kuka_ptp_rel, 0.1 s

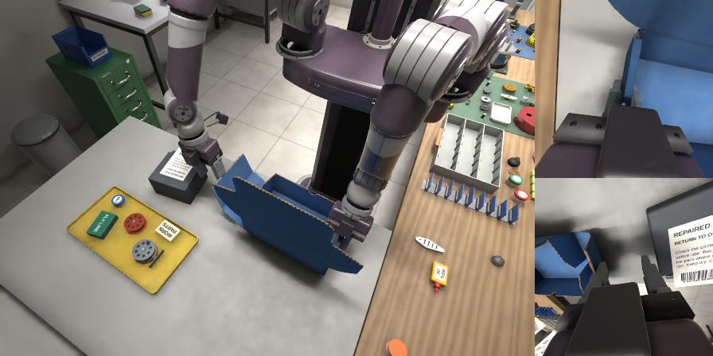R joints 19 34 39 85 24 27 -37, 425 -268 92, 1 19 -98, -7 -98 -19, 60. L joints -15 62 11 117 8 -39 3, 444 104 23, 47 -3 -88, -7 -100 0, 13. Torso joints 782. Base. Camera 773 83 710, -53 -28 -80, -46 89 0

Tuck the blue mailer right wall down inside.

R: PTP_REL {A1 -0.75, A2 -0.42, A3 0.92, A4 -0.14, A5 3.17, A6 0.39, A7 -2.06}
R: GRIP(79.8)
L: GRIP(8.9)
